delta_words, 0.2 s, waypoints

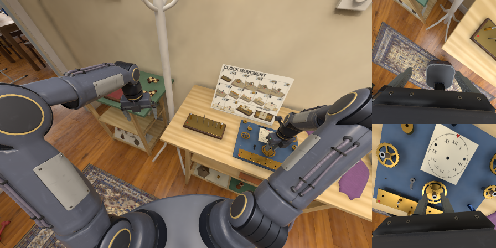R 460 679 372, 0 100 0, 100 0 9, 32. L -201 486 427, 0 100 0, 99 0 11, 110. Base. Camera 736, 0 78 62, 100 0 0

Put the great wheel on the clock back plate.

R right 1 down 12 tipaway 0 L right 0 tipaway 0 B500500500
